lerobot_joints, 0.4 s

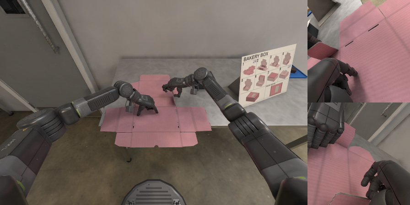R joints 56 20 -43 52 87 -63 -62, 612 -99 852, 9 22 -97, 34 91 23, 28, tips 16 17 108, 16 75 107, 6 45 75, -10 41 66, -22 39 60. L joints 62 27 -75 78 86 -55 -39, 498 34 814, 0 0 -100, -18 98 0, 66, tips 15 9 124, 16 -101 125, 6 -44 74, -10 -40 66, -22 -39 59. Torso joints 310. Base. Head 0 48. Camera 82 1 1398, 65 0 -76, 0 -100 0
{"right_j1.pos": 56.1, "right_j2.pos": 19.7, "right_j3.pos": -42.7, "right_j4.pos": 52.4, "right_j5.pos": 87.0, "right_j6.pos": -63.0, "right_j7.pos": -62.0, "right_grip.pos": 30, "right_thumb_x.pos": 16.0, "right_thumb_y.pos": 16.6, "right_thumb_z.pos": 107.7, "right_index_x.pos": 16.2, "right_index_y.pos": 75.4, "right_index_z.pos": 107.4, "right_middle_x.pos": 6.2, "right_middle_y.pos": 44.6, "right_middle_z.pos": 74.8, "right_ring_x.pos": -9.8, "right_ring_y.pos": 40.5, "right_ring_z.pos": 66.3, "right_little_x.pos": -21.5, "right_little_y.pos": 39.3, "right_little_z.pos": 59.7, "left_j1.pos": 61.5, "left_j2.pos": 26.6, "left_j3.pos": -74.7, "left_j4.pos": 77.8, "left_j5.pos": 85.9, "left_j6.pos": -54.5, "left_j7.pos": -39.1, "left_grip.pos": 69, "left_thumb_x.pos": 14.6, "left_thumb_y.pos": 8.7, "left_thumb_z.pos": 124.1, "left_index_x.pos": 15.9, "left_index_y.pos": -101.4, "left_index_z.pos": 125.1, "left_middle_x.pos": 6.4, "left_middle_y.pos": -43.5, "left_middle_z.pos": 74.1, "left_ring_x.pos": -10.0, "left_ring_y.pos": -40.1, "left_ring_z.pos": 66.1, "left_little_x.pos": -21.6, "left_little_y.pos": -39.2, "left_little_z.pos": 59.4, "t1.pos": 310.3, "forward.pos": 0.0, "left.pos": 0.0, "turn_left.pos": 0.0, "pan.pos": 0.0, "tilt.pos": 48.1}

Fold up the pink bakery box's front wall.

{"right_j1.pos": 52.5, "right_j2.pos": 18.2, "right_j3.pos": -48.3, "right_j4.pos": 61.1, "right_j5.pos": 68.7, "right_j6.pos": -48.9, "right_j7.pos": -32.7, "right_grip.pos": 27, "right_thumb_x.pos": 16.0, "right_thumb_y.pos": 18.6, "right_thumb_z.pos": 105.8, "right_index_x.pos": 16.2, "right_index_y.pos": 75.5, "right_index_z.pos": 107.4, "right_middle_x.pos": 6.3, "right_middle_y.pos": 43.7, "right_middle_z.pos": 74.1, "right_ring_x.pos": -9.8, "right_ring_y.pos": 40.5, "right_ring_z.pos": 66.4, "right_little_x.pos": -21.3, "right_little_y.pos": 39.3, "right_little_z.pos": 59.7, "left_j1.pos": 61.5, "left_j2.pos": 25.9, "left_j3.pos": -75.7, "left_j4.pos": 76.8, "left_j5.pos": 84.8, "left_j6.pos": -54.8, "left_j7.pos": -38.5, "left_grip.pos": 69, "left_thumb_x.pos": 14.9, "left_thumb_y.pos": 7.9, "left_thumb_z.pos": 124.6, "left_index_x.pos": 13.7, "left_index_y.pos": -102.1, "left_index_z.pos": 124.3, "left_middle_x.pos": 6.4, "left_middle_y.pos": -43.7, "left_middle_z.pos": 74.0, "left_ring_x.pos": -10.0, "left_ring_y.pos": -40.1, "left_ring_z.pos": 66.0, "left_little_x.pos": -21.2, "left_little_y.pos": -39.1, "left_little_z.pos": 59.4, "t1.pos": 309.6, "forward.pos": 0.2, "left.pos": 0.1, "turn_left.pos": 0.0, "pan.pos": -0.2, "tilt.pos": 47.9}
